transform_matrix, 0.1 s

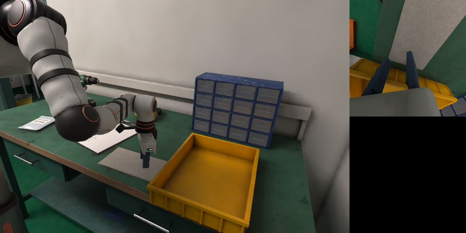R 271 -322 885, -3 5 -100, 73 69 1, 46. Camera -260 -701 1329, 83 40 -39, 45 -89 4
matrix: -0.685 0.728 -0.029 0.271 0.726 0.686 0.049 -0.322 0.056 0.012 -0.998 0.885; gripper: 0.046

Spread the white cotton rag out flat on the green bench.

matrix: -0.705 0.709 -0.014 0.253 0.709 0.705 0.009 -0.352 0.016 -0.004 -1.000 0.879; gripper: 0.042
